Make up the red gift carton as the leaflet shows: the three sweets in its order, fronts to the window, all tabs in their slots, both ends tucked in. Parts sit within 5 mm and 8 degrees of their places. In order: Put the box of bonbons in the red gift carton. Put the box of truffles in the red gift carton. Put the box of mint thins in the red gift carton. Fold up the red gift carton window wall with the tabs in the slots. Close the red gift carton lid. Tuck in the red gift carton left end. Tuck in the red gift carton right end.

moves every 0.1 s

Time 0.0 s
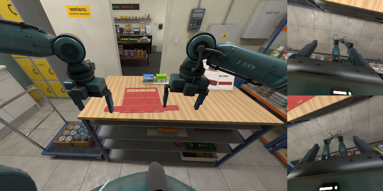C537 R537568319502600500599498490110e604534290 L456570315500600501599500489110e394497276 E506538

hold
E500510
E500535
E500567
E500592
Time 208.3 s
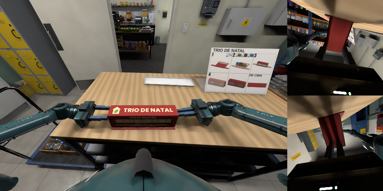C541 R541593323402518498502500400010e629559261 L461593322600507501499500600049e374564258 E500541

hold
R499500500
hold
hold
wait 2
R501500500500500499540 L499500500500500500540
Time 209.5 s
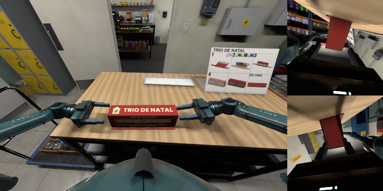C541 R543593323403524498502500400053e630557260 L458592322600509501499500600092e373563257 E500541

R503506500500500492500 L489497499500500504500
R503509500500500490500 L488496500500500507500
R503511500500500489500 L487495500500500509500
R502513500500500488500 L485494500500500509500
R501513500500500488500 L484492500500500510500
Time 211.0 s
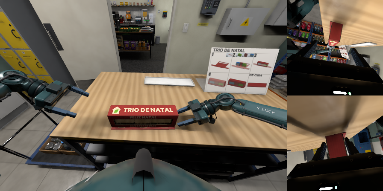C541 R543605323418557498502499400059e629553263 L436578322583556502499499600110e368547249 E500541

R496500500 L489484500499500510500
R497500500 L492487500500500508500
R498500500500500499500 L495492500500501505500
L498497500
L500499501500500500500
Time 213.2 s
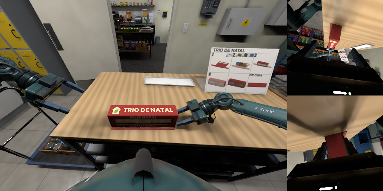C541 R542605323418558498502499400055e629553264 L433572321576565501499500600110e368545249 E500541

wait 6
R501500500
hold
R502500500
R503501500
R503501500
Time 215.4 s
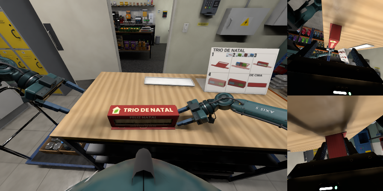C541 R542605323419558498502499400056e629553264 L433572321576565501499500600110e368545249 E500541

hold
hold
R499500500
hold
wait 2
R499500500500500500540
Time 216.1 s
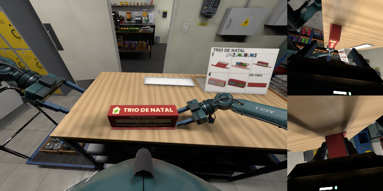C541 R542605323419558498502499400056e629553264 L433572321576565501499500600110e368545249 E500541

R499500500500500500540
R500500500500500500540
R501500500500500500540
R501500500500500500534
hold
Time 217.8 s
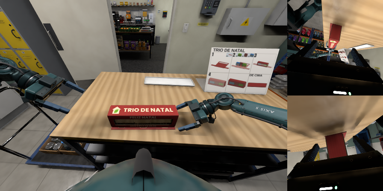C541 R543605323419558498502499400110e629553264 L433572321576565501499500600110e368545249 E500541

R507495500
R508494500
R509493500
R510492500
R510491500
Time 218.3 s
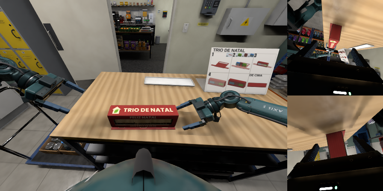C541 R547602323419558498502499400110e631552261 L433572321576565501499500600110e368545249 E500541

R511490500500500499500
R513488501500500498500
R514487500
R514486500500499499500
R514484500500499498500
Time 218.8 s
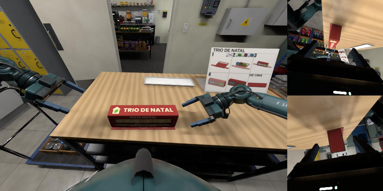C541 R554595323420560498502499400110e632549257 L433572321576565501499500600110e368545249 E500541

R513483500500500498500
R513483500
R513483500500500499500
R513483500
R513483500500500498500
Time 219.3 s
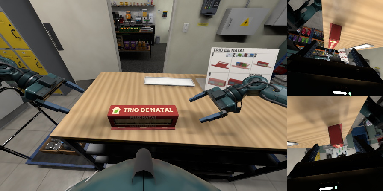C541 R561586323421562498503499400110e634546254 L433572321576565501499500600110e368545249 E500541

R513483500
R512483500500500499500
R511483500500500499500
R511482500
R511482500500500499500
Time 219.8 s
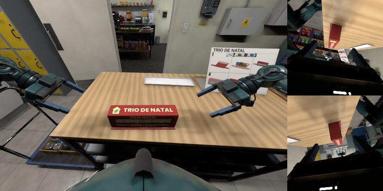C541 R567577323423564498502499400110e634544252 L433572321576565501499500600110e368545249 E500541

R510484500500500499500
R507489500
R503494500
R501498500
hold
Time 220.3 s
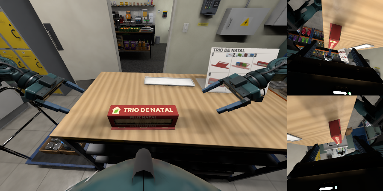C541 R571572323424564498502499400110e634543251 L433572321576565501499500600110e368545249 E500541

hold
hold
hold
hold
hold
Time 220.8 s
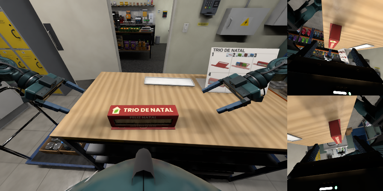C541 R571572323423564498502499400110e634543251 L433572321576565501499500600110e368545249 E500541

hold
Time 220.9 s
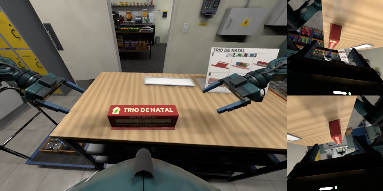C541 R571572323423564498502499400110e634543251 L433572321576565501499500600110e368545249 E500541

hold
hold
hold
hold
hold
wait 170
done
